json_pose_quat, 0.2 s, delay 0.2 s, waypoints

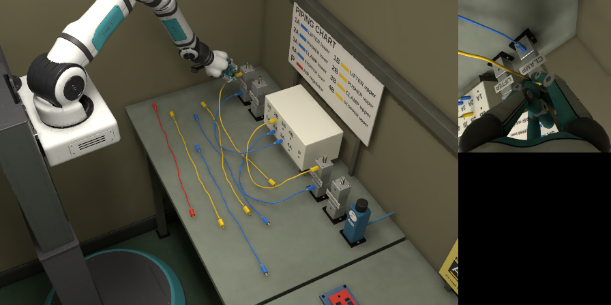R 718 234 146, 69 -5 -72, 72 -5 69, 24, tips 0 32 90, 7 -7 147, -3 -11 124, 8 -14 107, -9 -7 147. Base. Camera -78 -1137 1398, 34 60 -73, 87 -49 0
{"arm": {"position": [0.718, 0.234, 0.146], "rotation": [0.273, 0.678, 0.634, 0.255], "gripper": 0.024, "thumb": [0.000, 0.032, 0.090], "index": [0.007, -0.007, 0.147], "middle": [-0.003, -0.011, 0.124], "ring": [0.008, -0.014, 0.107], "little": [-0.009, -0.007, 0.147]}, "base": [0.000, 0.000, 0.000]}

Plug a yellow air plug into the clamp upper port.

{"arm": {"position": [0.731, 0.234, 0.153], "rotation": [0.279, 0.677, 0.630, 0.260], "gripper": 0.030, "thumb": [0.000, 0.028, 0.100], "index": [0.006, 0.003, 0.144], "middle": [-0.012, -0.016, 0.111], "ring": [0.012, -0.016, 0.094], "little": [-0.005, 0.004, 0.145]}, "base": [0.000, 0.000, -0.001]}
